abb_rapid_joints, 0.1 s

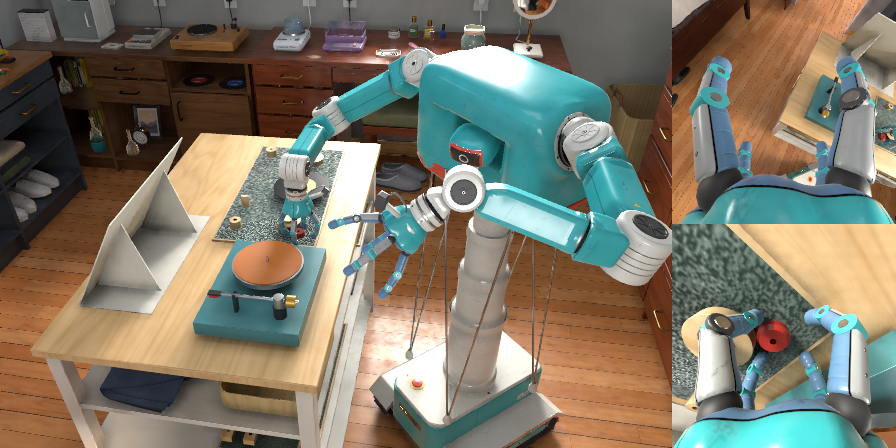R joints 35 47 -44 98 57 -91 -1, 435 -295 20, 0 0 -100, 71 71 0, 61, tips 0 -38 123, 38 0 123, 0 37 123, -38 0 123. L joints 64 69 -42 106 -109 58 -4, 593 259 374, 71 -35 -60, 24 -68 69, 126, tips 0 73 123, 73 0 123, 0 -73 123, -73 0 123. Torso joints 474. Base. Camera 1029 941 1026, -41 -71 -58, -86 52 -3
T_ROB_R: MoveAbsJ [35.2,47.4,-43.7,98.0,57.3,-90.7,-0.6], vmax, fine, tool0;
T_ROB_R: g_MoveTo 61.4;
T_ROB_R: Set_thumb [0.0,-37.5,123.2];
T_ROB_R: Set_index [37.5,0.0,122.9];
T_ROB_R: Set_middle [0.0,37.3,123.2];
T_ROB_R: Set_ring [-37.5,0.0,123.3];
T_ROB_L: MoveAbsJ [64.0,69.2,-41.7,105.6,-109.0,58.1,-4.1], vmax, fine, tool0;
T_ROB_L: g_MoveTo 126.1;
T_ROB_L: Set_thumb [0.0,72.7,123.1];
T_ROB_L: Set_index [72.8,0.0,123.1];
T_ROB_L: Set_middle [0.0,-72.8,123.1];
T_ROB_L: Set_ring [-72.8,0.0,123.1];
Set_torso [473.6];
Set_base [0.0,0.0,0.0];

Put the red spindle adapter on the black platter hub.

T_ROB_R: MoveAbsJ [35.2,47.4,-43.7,97.8,57.3,-90.7,-0.7], vmax, fine, tool0;
T_ROB_R: g_MoveTo 58.1;
T_ROB_R: Set_thumb [0.0,-33.1,123.2];
T_ROB_R: Set_index [33.6,0.0,122.8];
T_ROB_R: Set_middle [0.0,33.5,123.2];
T_ROB_R: Set_ring [-33.2,0.0,123.4];
T_ROB_L: MoveAbsJ [64.1,69.2,-41.8,105.5,-109.0,58.1,-4.1], vmax, fine, tool0;
Set_base [0.1,0.0,0.0];
